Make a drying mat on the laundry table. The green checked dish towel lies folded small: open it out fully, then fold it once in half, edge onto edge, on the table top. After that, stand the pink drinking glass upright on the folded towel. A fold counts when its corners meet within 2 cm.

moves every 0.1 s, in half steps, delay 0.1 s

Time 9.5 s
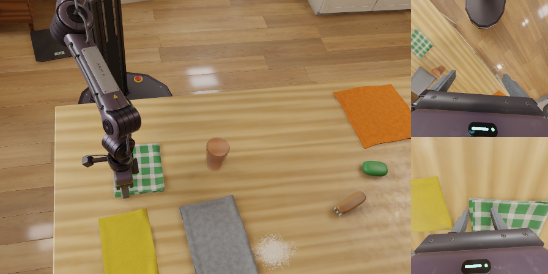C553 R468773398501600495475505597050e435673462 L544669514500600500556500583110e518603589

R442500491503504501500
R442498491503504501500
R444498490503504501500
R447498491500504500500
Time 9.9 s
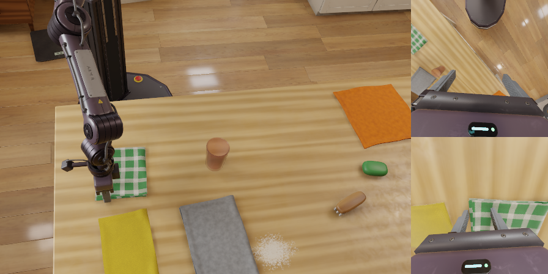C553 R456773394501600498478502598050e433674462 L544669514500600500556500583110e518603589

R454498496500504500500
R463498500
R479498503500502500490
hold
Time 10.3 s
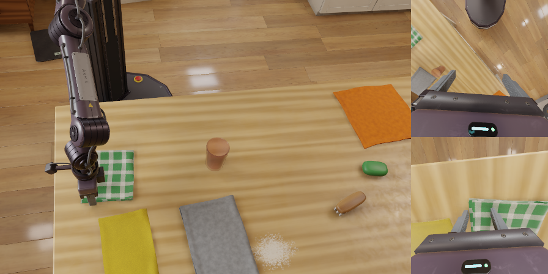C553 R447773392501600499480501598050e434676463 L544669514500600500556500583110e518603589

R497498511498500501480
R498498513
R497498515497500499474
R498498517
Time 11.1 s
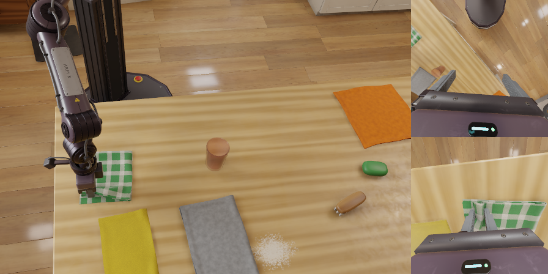C553 R446773395501600495481505598022e420673462 L544669514500600500556500583110e518603589

hold
hold
R500494504500500500509
R500488504500500500524
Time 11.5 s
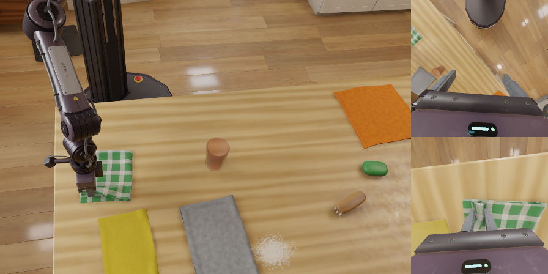C553 R446773395501600495481505598022e418672462 L544669514500600500556500583110e518603589

R504484503
R512480500500502500528
R525484495502506499500
R536492491503508501500
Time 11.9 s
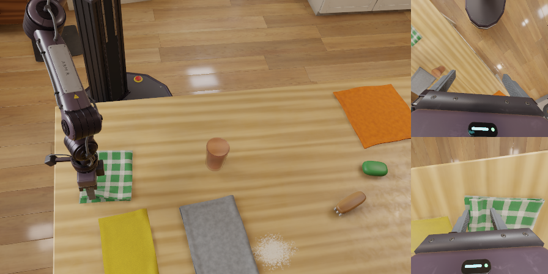C553 R447770394501600495482505598050e419671461 L544669514500600500556500583110e518603589

R535498492503506501500
R528504496503506501500e607532516
R523502496503506501500
R522500495500504500500
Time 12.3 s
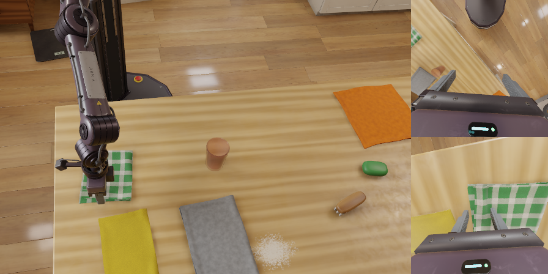C553 R455771392500600499487502599050e437676463 L545670514500600500556500583110e518603589

R510506501
R499510507
R498508508e497502499
hold
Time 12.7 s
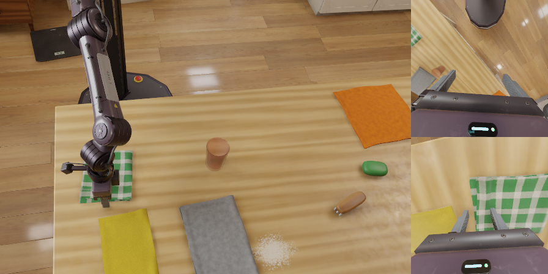C553 R458773390500600499488501599050e445680465 L544669514500600500556500583110e518603589

hold
hold
hold
hold
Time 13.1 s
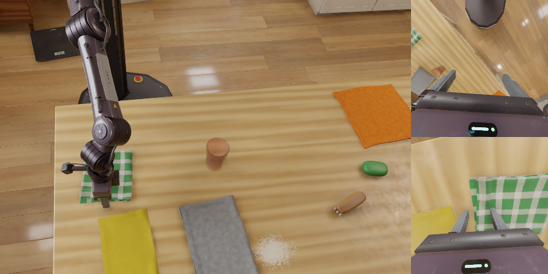C553 R457773390500600499488501599050e444679465 L544669514500600500556500583110e519603589

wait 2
R498500508
hold
R490498508
R471498509498494501500
R452500508498490501500
R445500508500488500500
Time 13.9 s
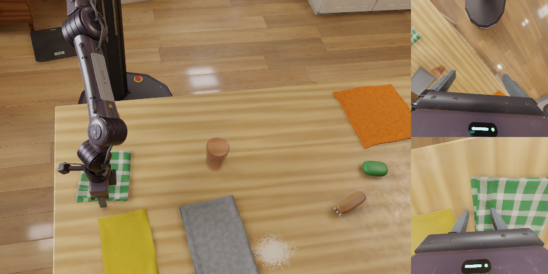C553 R454773391500600498486502599050e442678464 L545670514500600500556500583110e518603589

R451498511500488500490
R472498511
R490498510498498501480
R498498513
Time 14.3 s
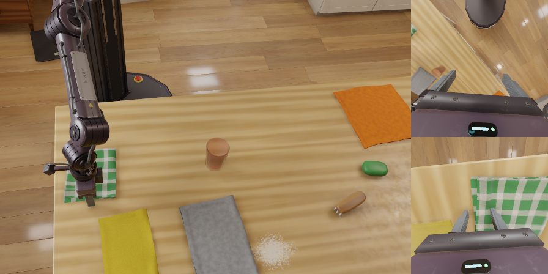C553 R446773391500600499480501598046e432675462 L544669514500600500556500583110e518603589

R498498513497500499490
R496498514497500499490
R495498516
R497498515495500498500
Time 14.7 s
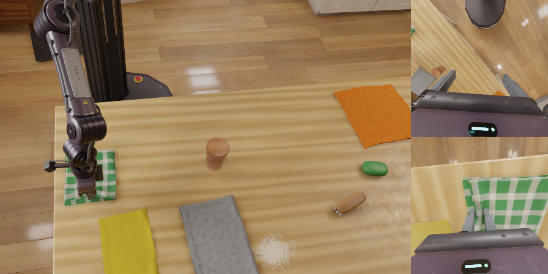C553 R446773393500600497479503598020e426672461 L544669514500600500556500583110e519603589

R499498514
R497498511497500499500
hold
R500498504500500500503
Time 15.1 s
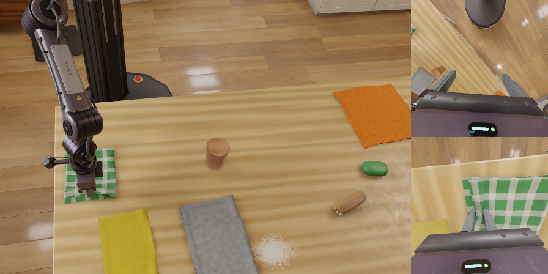C553 R445773395501600495479505598020e419670461 L544669514500600500556500583110e518603589

hold
hold
hold
R497498504499500498497
